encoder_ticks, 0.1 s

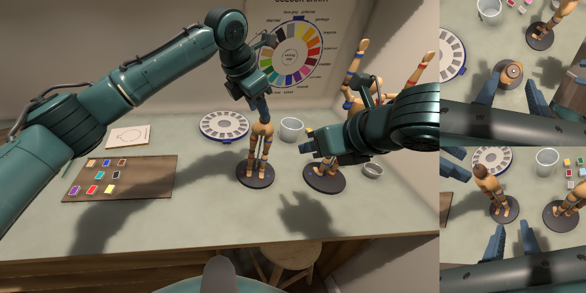R joints 70 65 -58 138 61 -82 54, 431 -199 225, 63 17 -76, 26 -97 0, 26. L joints 86 4 -65 71 79 -84 -3, 540 -99 250, 19 -43 -88, -92 -39 -1, 45. Torso joints 369. Base. Head 0 41. Camera 113 0 504, 75 0 -66, 0 -100 0
2839,2786,1390,3623,2745,1117,2667,26,3024,2095,1303,2859,2944,1097,2013,45,369,0,0,2048,2047,2517

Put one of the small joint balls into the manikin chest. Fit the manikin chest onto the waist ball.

2840,2785,1390,3623,2746,1115,2667,26,3024,2146,1320,2929,2958,1071,2034,39,369,0,0,2048,2047,2517
